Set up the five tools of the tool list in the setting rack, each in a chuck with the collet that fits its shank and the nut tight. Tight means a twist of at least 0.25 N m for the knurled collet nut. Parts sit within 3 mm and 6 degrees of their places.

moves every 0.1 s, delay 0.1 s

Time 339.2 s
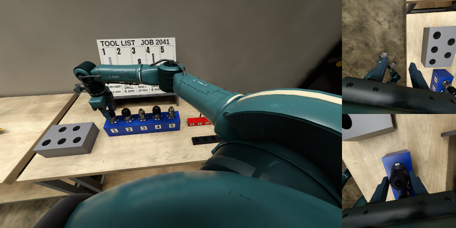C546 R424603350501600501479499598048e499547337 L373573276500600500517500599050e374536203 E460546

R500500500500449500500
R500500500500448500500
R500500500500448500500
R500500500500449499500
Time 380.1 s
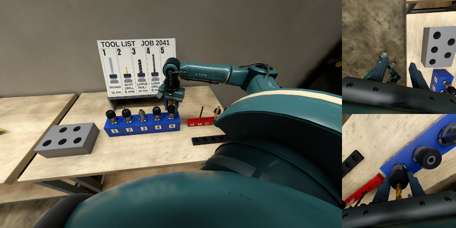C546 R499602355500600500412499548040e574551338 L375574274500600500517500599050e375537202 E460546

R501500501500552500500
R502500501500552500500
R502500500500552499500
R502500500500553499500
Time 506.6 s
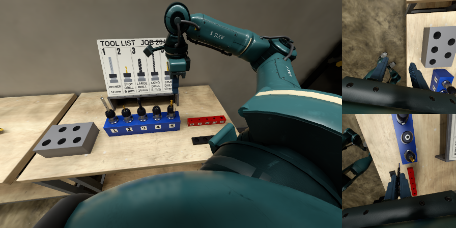C546 R500565345501600500489500599007e574533340 L373573276500600500517500599050e374542205 E460546

R460499509
R468500517
R477501522
R484504520
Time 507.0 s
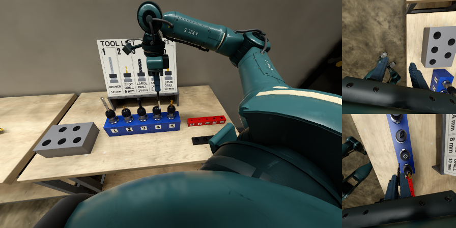C546 R483565352501600500489500599007e556530347 L373573276500600500517500599050e374542205 E460546

R490507514
R495508508
R499508503
R501506500
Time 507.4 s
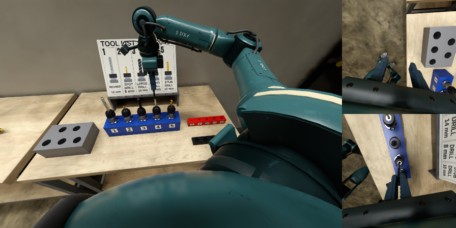C546 R480568355501600500489500599007e553531347 L373573276500600500517500599050e374542205 E460546

R501502500
hold
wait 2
R500501500
hold
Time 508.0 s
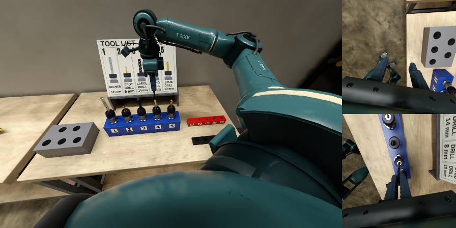C546 R480569356500600500489500599007e553532347 L373573276500600500517500599050e374542205 E460546

R499502501
hold
R500501501
R501501501
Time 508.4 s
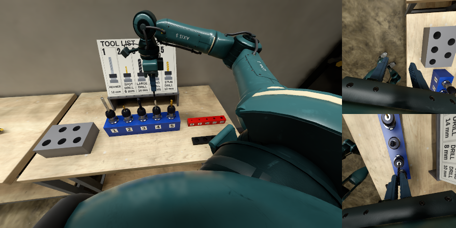C546 R480570356500600500489500599007e553532347 L373573276500600500517500599050e374542205 E460546

R501502501
R500503500
R500504500
R500505500
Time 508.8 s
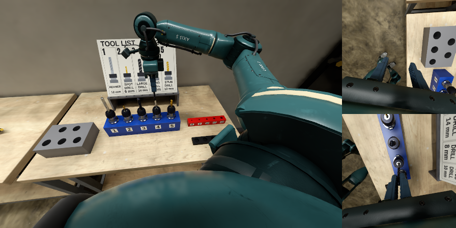C546 R480571356500600500489500599007e554532347 L373573276500600500517500599050e374542205 E460546

R500505500
R500506500
R500506500
R500506501
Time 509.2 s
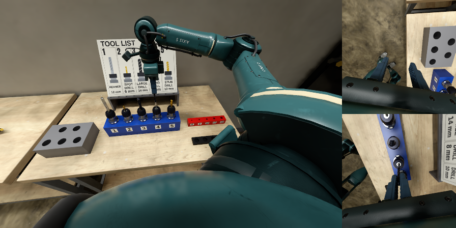C546 R480574356501600500489500599007e554533347 L373573276500600500517500599050e374542205 E460546

R500505500
R500505500
R500506500
R500506500
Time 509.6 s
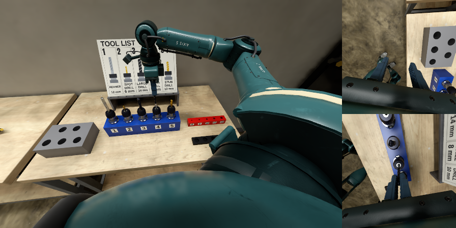C546 R480576356501600500489500599007e554534347 L373573276500600500517500599050e374542205 E460546

R500505500
R500505500
R500505500
R500505500
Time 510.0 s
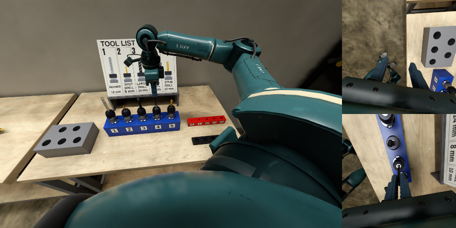C546 R480578356500600500489500599007e554535347 L373573276500600500517500599050e374542205 E460546

R500505500
R500505500
R500505500
R500504500
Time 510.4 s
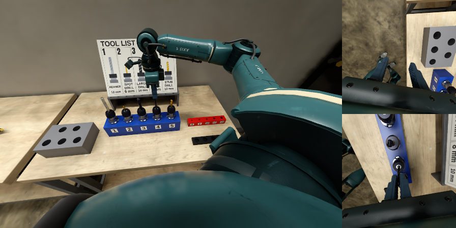C546 R480581356501600500489500599007e555536347 L373573276500600500517500599050e374542205 E460546

R500503500
hold
hold
R500500500
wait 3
R500500500500500500533
hold
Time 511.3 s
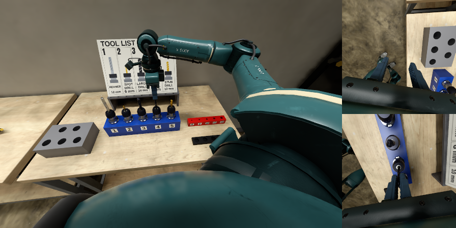C546 R480581356500600500489500599007e555536347 L373573276500600500517500599050e374542205 E460546

hold
hold
hold
hold
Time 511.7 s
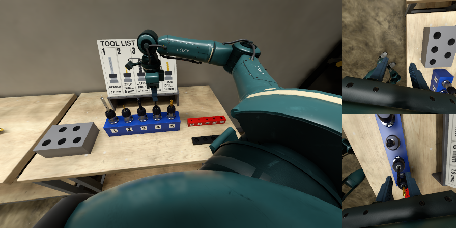C546 R480581356500600500489500599039e555536347 L373573276500600500517500599050e374542205 E460546

hold
hold
R500501500500501501512
R500502500500503501500
R500502501500505502500
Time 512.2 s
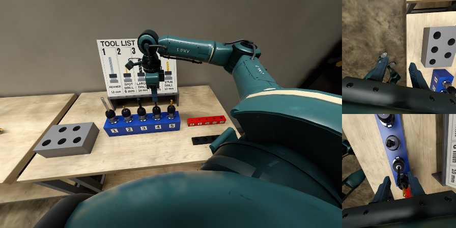C546 R480581356500600500491500600050e555536347 L373573276500600500517500599050e374542205 E460546

R499501501500506504500
R499501500500508506500
R499500499500509506500
R499500499500511507500
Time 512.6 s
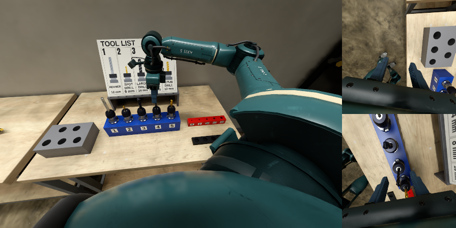C546 R480582356492600501503499600052e559537346 L373573276500600500517500599050e374542205 E460546

R500501500501512508500
R500502500501513509500
R499501501501514509500
R499502501502515509500
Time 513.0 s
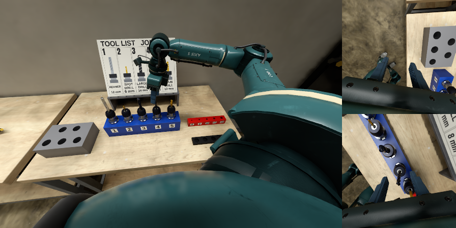C546 R480582356480598505522500598052e565539344 L373573276500600500517500599050e374542205 E460546

R499503501503516510500
R499503500504516510500
R499504501504516509500
R499505501505517509500
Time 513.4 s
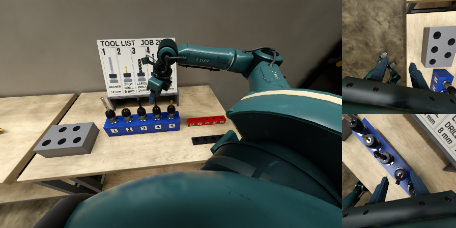C546 R480583356469594516545499589052e571540342 L373573276500600500517500599050e374542205 E460546

R500507501505517509500
R501508501505516508500
R500508501506515507500
R500509500506515506500
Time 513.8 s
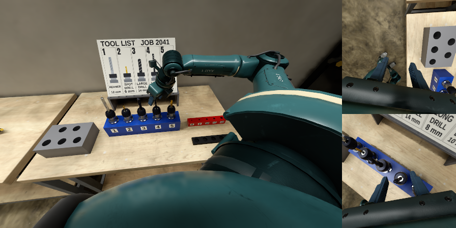C546 R480587357464588532565499576052e575542340 L373573276500600500517500599050e374542205 E460546

R499510500505514506500
R499510500505513505500
R500511500505512504500
R501512500504511503500
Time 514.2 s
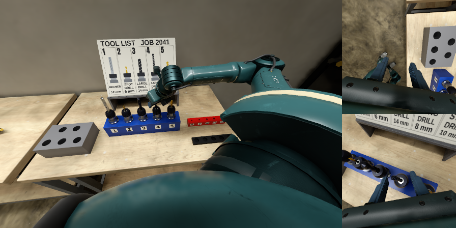C546 R480590356465582545578499563052e574544340 L373573276500600500517500599050e374542205 E460546

R500512500503509503500e493503503
R500512500502507501500
R500511500501505501500
R500512500501503500500
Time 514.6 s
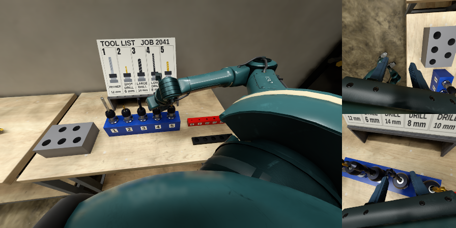C546 R481595356468579552585500553052e571546342 L373573276500600500517500599050e374542205 E460546

R500512500
R500510500500501500500
R500509500
R500508500
